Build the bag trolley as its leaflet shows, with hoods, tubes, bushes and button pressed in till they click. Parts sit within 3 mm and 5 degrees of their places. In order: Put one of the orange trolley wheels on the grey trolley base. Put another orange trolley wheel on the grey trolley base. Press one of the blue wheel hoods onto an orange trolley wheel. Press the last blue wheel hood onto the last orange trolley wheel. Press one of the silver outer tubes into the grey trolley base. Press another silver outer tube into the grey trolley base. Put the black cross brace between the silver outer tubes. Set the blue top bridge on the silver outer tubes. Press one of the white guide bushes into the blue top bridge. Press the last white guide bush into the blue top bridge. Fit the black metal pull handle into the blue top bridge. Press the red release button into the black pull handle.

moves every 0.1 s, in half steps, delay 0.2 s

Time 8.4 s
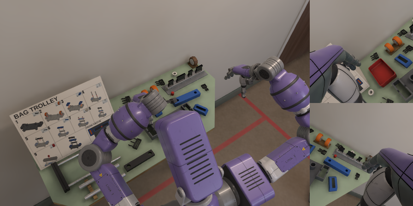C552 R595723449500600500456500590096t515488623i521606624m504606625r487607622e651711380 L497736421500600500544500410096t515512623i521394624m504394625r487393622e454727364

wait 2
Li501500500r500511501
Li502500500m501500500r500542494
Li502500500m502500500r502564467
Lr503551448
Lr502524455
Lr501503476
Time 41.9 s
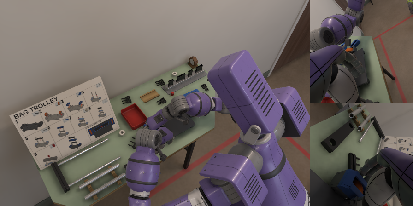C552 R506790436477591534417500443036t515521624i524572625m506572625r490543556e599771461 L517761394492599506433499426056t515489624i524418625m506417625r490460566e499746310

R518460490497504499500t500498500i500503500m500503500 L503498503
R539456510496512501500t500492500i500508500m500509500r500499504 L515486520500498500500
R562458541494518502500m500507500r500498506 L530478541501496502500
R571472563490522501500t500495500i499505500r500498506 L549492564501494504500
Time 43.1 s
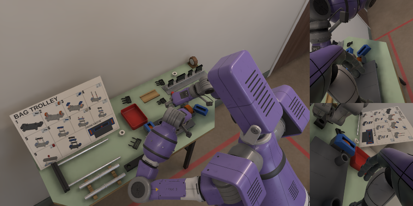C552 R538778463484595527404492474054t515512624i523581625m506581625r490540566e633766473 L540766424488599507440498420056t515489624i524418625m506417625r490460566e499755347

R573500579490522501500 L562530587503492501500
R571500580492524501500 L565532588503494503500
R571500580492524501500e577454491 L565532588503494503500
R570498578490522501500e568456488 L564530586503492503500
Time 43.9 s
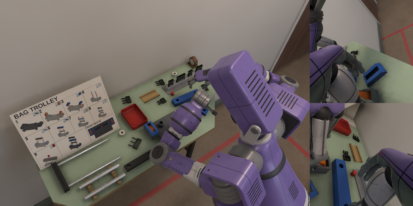C552 R567778496488598517401487507054t515512624i523581625m506581625r490540566e669749471 L566778459484598508449499414056t515489624i524418625m506417625r490460566e520760383

R540500544496512499500 L516544537503496501500e509480520
R523500524498508501500 L504528518e503492508
R507500508
hold
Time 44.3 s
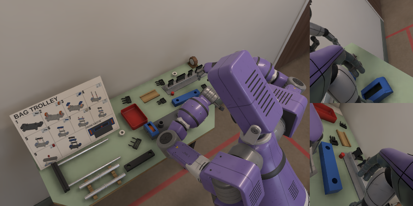C552 R581778510489598513403486521054t515512624i523581625m506581625r490540566e674748467 L576789474481598509453499412056t515489624i524417625m506417625r490460566e525753393

hold
L494516502502498499500e492496496
L491532503e487492494
L486540502e491500492
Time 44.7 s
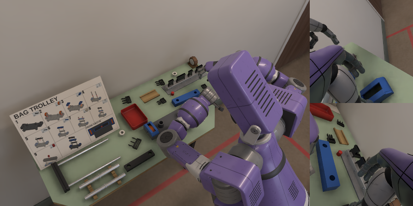C552 R582778511489598513404486523054t515512624i523581625m506581625r490540566e674749467 L576790474481598509453499412056t515489624i524417625m506417625r490460566e525753393

L488540502
L492536503
L495528504
L497516503
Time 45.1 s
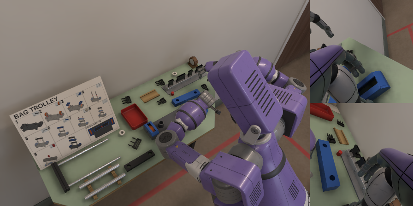C552 R582778511489598513404486523054t515512624i523581625m506581625r490540566e674748467 L574797475481598510454500411056t515489624i524417625m506417625r490460566e523753391

hold
hold
hold
Lt500493500i500506500m500506500
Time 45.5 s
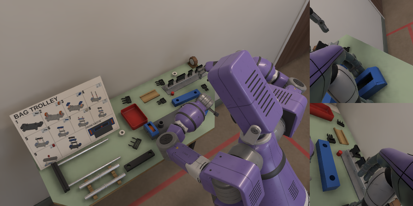C552 R582778511489598513404486523054t515512624i523581625m506581625r490540566e674748467 L573802476481598510453500411056t515489624i524417625m506417625r490460566e524755391

Lt500488500i500511500m500511500
Lt500488500i500512500m500512500
Lt500489500i500511500m500512500
Lt501497499i500502499m500502499
Lt502484496i499506498m499506497r500500497
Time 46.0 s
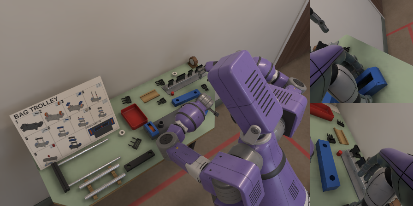C552 R582778511489598513404486523054t515512624i523581625m506581625r490540566e674748467 L573802476481598510454500411037t515480624i524428626m507427626r490460566e524755391

Lt503472492i498511497m499510495
Lt503471491i498513497m499513495r500500497
Lt502470491i499516496m500515495r500500497
Li499517496
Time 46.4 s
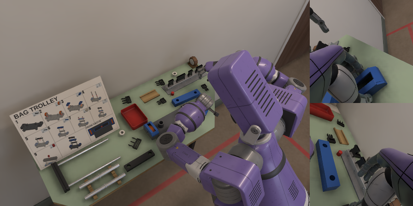C552 R582778511489598513404486523054t515512624i523581625m506581625r490540566e674748467 L573802476481598510454500411035t515477624i523428625m506428625r490460563e524755391

Lr500500497
Lr500499497
hold
L500486500500504500500t503470490r500499497
